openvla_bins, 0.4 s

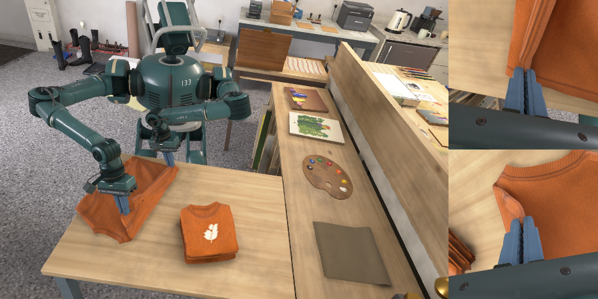R -318 194 903, 10 91 40, -94 -4 33, 4. L -215 57 1139, 15 83 54, -94 -4 33, 2. Base. Camera 802, 12 -78 -61

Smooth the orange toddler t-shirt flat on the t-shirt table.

117 139 140 122 139 114 2 122 134 134 122 139 113 0 128 128 128
